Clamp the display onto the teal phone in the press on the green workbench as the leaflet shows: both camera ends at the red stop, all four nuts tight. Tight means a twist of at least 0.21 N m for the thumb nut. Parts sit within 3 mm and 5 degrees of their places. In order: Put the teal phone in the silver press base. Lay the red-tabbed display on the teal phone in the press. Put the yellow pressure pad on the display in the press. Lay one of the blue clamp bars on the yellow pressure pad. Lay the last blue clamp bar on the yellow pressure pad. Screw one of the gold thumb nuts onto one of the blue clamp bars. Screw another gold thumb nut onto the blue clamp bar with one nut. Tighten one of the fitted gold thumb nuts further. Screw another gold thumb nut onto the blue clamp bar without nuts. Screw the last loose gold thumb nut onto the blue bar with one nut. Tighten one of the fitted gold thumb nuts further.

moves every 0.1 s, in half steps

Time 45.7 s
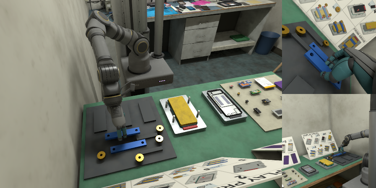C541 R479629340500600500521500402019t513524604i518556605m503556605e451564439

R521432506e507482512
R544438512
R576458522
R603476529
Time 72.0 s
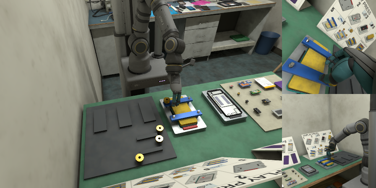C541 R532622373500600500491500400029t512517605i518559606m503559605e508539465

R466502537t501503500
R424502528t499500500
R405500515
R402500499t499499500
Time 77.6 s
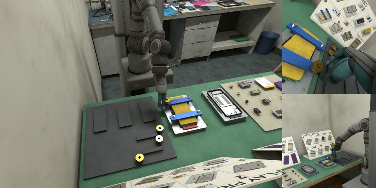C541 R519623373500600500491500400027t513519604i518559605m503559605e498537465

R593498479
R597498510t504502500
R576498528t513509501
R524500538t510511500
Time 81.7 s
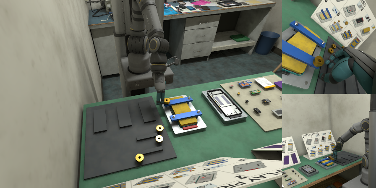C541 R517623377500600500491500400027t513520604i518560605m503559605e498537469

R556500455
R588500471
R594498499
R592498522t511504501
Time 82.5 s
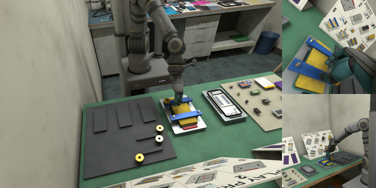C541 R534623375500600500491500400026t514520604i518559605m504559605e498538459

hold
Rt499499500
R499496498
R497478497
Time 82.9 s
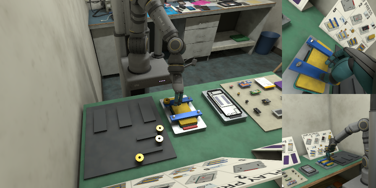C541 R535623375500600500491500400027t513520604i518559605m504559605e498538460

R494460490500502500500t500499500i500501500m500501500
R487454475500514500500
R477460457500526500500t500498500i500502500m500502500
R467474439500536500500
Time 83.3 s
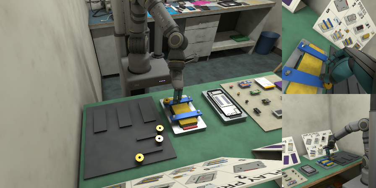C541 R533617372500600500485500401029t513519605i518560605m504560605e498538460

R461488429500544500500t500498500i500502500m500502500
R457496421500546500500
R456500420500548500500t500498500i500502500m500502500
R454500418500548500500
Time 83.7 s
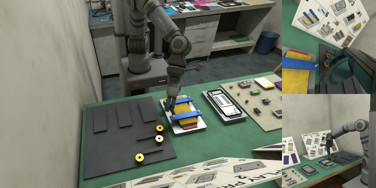C541 R527616360500600500462500408032t513517604i518562605m503562605e496541448

R456500420500548500500t500498500i500502500m500502500
R456500420498548501500
R456500420498548501500t500498500i500502500m500502500
R457502421498548501500t500498500
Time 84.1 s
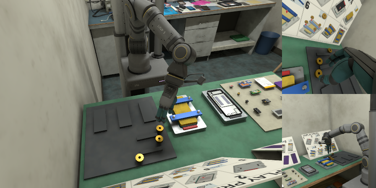C541 R519616346500600501436501423037t512515604i518564605m503564605e496547435

R458506425498544501500m500502500
R464520439498536501500
R474536454498526501500e504548449
R484548472499516498500
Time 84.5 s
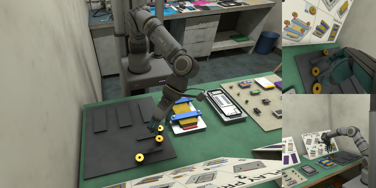C541 R514619336500600500422500437039t512514604i518565605m503566605e498556424

R491552486
R496538495
hold
hold
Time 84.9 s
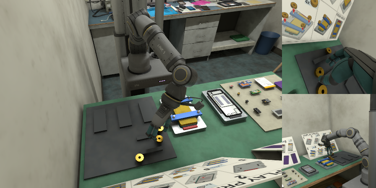C541 R513625335500600500421500439039t512514604i518565605m503566605e498559421

hold
hold
R500510500
R500522500
R500530500
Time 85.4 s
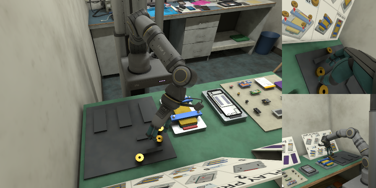C541 R513626335500600500421500439039t512514604i518565605m503566605e498559421

R500532500
R500530500
R500528500
hold
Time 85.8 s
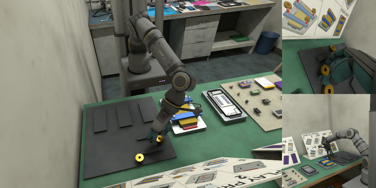C541 R513631335500600500421500439039t512514604i518565605m503566605e498561420

hold
hold
Rt500503500i500497500m500498500
R497500500t500505500i500495500m500495500
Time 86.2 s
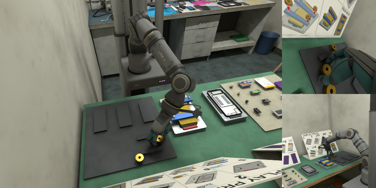C541 R513633335500600500421500439037t512515604i518564605m503565605e498561420

Rt500505500
Rt500505500i500495500m500495500
Rt500504500i500495500m500495500
Rt500504500i500495500
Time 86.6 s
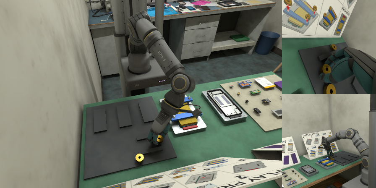C541 R513633335500600500421500439026t513520605i518558605m503559605e498561420

Rt500504500i500495500m500495500
Rt501500500i500499500m500495500
R500500500t500499500
Rt500504499i499496499m500500499
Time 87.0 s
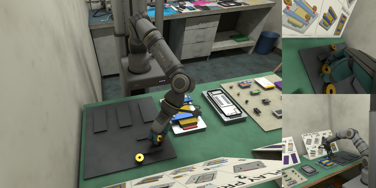C541 R513633335500600500421500439023t513520605i518556606m503555605e498561420

Rt500511497i499493498m500500499
Rt500510498
Rt501510498m500499500
Rt502510498i500493498m500498499
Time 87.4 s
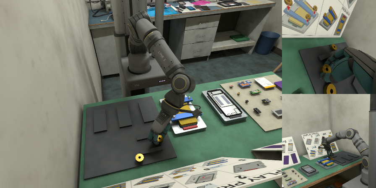C541 R513633335501600500421500439021t512522604i518556605m503556605e498561420

Rm500497499
R500496500t502510498
R500480500i500492498
R500458500t501511498
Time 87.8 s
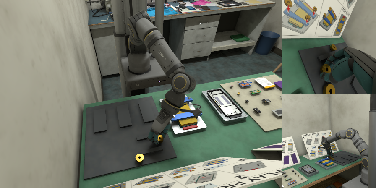C541 R513631335500600500421500439021t512522604i518555605m503555604e498561420

R497438500t501511497
R498428501
R504424507501498502500t502512497i499491498
R515428518501496502500
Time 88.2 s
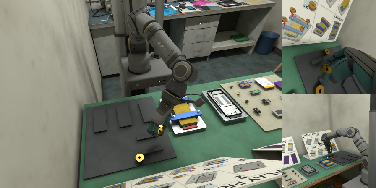C541 R514620336500600500421500439020t512522604i518556606m503555605e498558423

R535444544500488500500
R556464570500480500500i499490497
R572480591500474500500e499448567
R582492603500472500500t502513497e501450570
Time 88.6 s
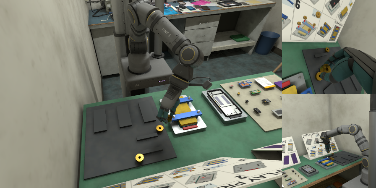C541 R523614346500600500428500431020t512522604i518555606m503555605e499551430

R584498609500470500500
R586500611501470502500m500497499
R586500611501470502500i499490497
R586500611503470500500
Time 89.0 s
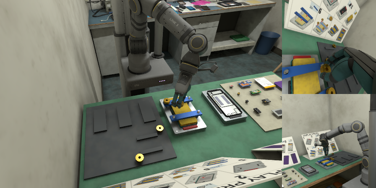C541 R536614364500600499441499419020t512522604i518555606m503555604e500544442

R584502609502470499500
R578506602502472499500
R559520576500478500500
R538532549
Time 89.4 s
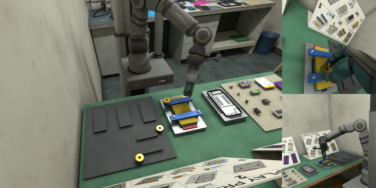C541 R548616379500600499453499412020t512522604i518555606m503555604e502541450

R519532523
R508526509
hold
hold
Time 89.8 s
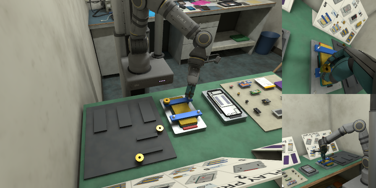C541 R550620381500600499454499411020t512522604i518555606m503555604e502541450

R499502498502500499500
hold
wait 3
R497498500
R497500500
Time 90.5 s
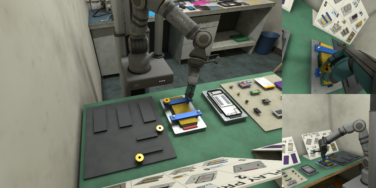C541 R550620381500600500454500411020t512522604i518555606m503555604e502541450

R497504500
R497508500
R498510501
R500510500
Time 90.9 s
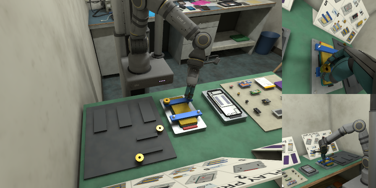C541 R550621381500600500454500411020t512522604i518555606m503555604e502541449

R500510500
R499508498
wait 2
Rt501510498i500492498m500499500
R494500502t500503499i500497499
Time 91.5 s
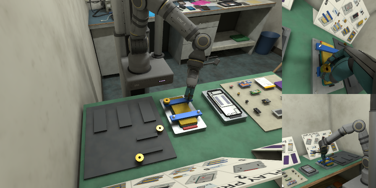C541 R550623381500600500454500411020t512523604i518556606m503555604e503541449

R465498517t500499500i500501500m500501500
R439498528t500499500i500501500m500501500
R447498505t500498500i500501500m500503500
R481498469t500497500i500503500m500503500
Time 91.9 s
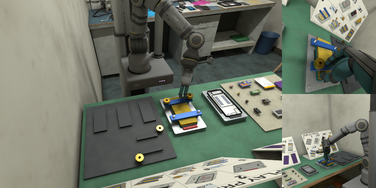C541 R543622384500600499454500411023t512521604i518557606m503556605e501539455

R533500443501500502500
R570500441i500502500
R588500465t501500500
R589500491t512505501e531532440
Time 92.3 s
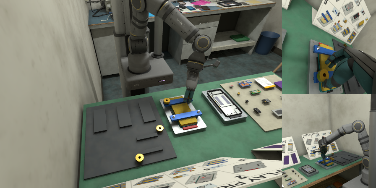C541 R550622377500600501455500411038t500509604i518560606m503558605e503543445

R553500516t515513501
R505500540t505506500m500501501
R456498553t500502500i500499500
R425498553
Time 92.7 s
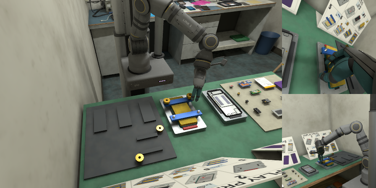C541 R555622381500600500455500411027t514520605i518560606m503560606e504543445

R412500538t499499500
R419502521m500493498
R450502487i498494499m500497499
R488500452i499498499m500499500
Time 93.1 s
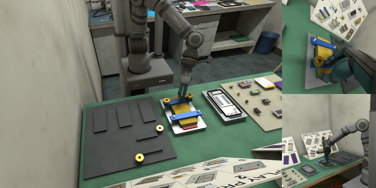C541 R543622385500600500455500411027t513519605i518559606m503559605e501539456

R535500436
R571500438
R587500463
R589500488t511505500
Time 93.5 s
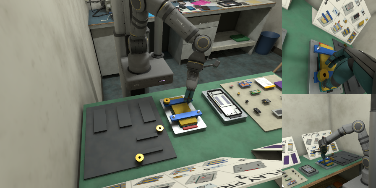C541 R548622378499600501455500411036t500511604i518559605m503559606e503543444

R551502514t514513500
R506502542t504505499
R457498555t500501500
R425498553
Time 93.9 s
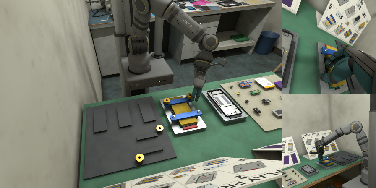C541 R555623381500600500455500411027t514520604i518559605m503560606e505543445

R413500539m500499499
R417500523m500494498
R450500487
R488500452
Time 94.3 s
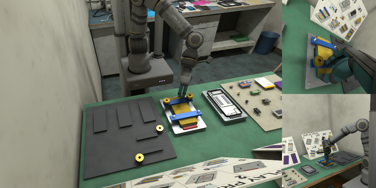C541 R543623385500600500455500411027t513519604i518560605m504559605e501539456

R534500435
R571500438e519536405
R588500465
R590500489t511504501
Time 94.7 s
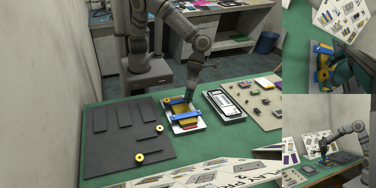C541 R550623377500600501455500411038t501509604i518559605m504559605e503543444

R554500515t515513500
R508502540t505506499
R457500555t500502500
R422498553t498499500
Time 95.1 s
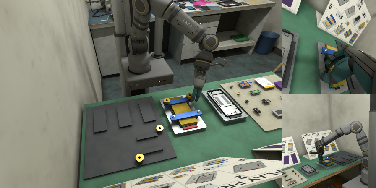C541 R556623380500600500455500411026t515521604i518559605m504559605e504543445

R410500539
R417500523
R450500487
R488500452
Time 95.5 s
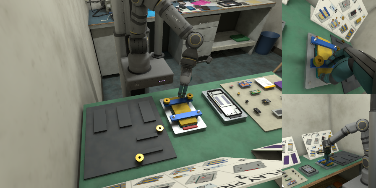C541 R543623385500600500455500411027t513519604i518560605m504559605e501539456

R537500435
R571500438
R587500463
R589500488t511505501
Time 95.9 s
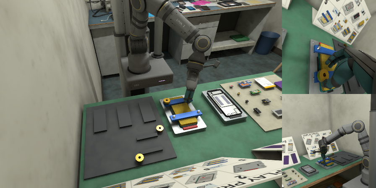C541 R550623377500600501455500411038t502509604i518559605m504559605e503543444

R551502514t514513501
R506502542t505506500
R457498555t500501500
R425498553
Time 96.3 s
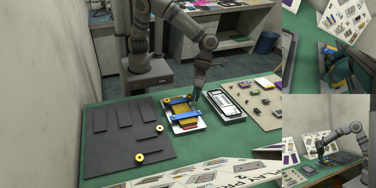C541 R555623381500600500455500411026t514520605i518559605m504560605e505543445

R412500538
R417500523
R450500487
R488500452
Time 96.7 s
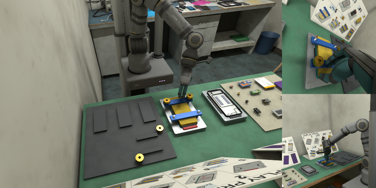C541 R543623385500600500455500411027t513519605i518560605m504559605e501539456

R535500436e507526421
R571500438
R587500463
R590500489t511505500
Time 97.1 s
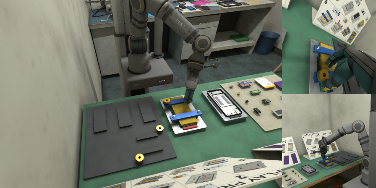C541 R550623377500600501455500411038t501509604i518559605m504559605e503543444

R553502516t515513500
R505502540t505506499
R456498553t501501500
R425498553t498499500
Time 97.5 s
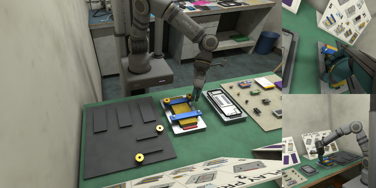C541 R555623381500600500455500411026t515521604i518559605m504560605e504543444

R413500539
R419500521m499494499
R450500487
R488500452
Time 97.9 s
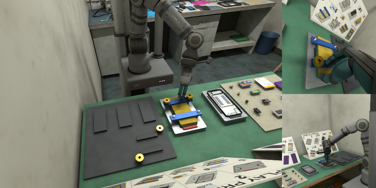C541 R543623385500600500455500411027t513519604i518560605m504559605e501539456

R535500436
R571500438
R587500463m500501500
R589500488t511505501
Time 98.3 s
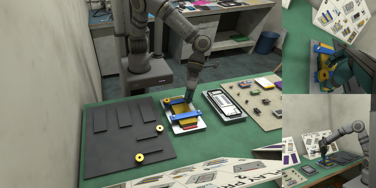C541 R550623377500600501455500411038t501509603i518559605m503559605e503543444

R551502514t515513501
R506502542t505506500
R457500555t500501500
R425498553
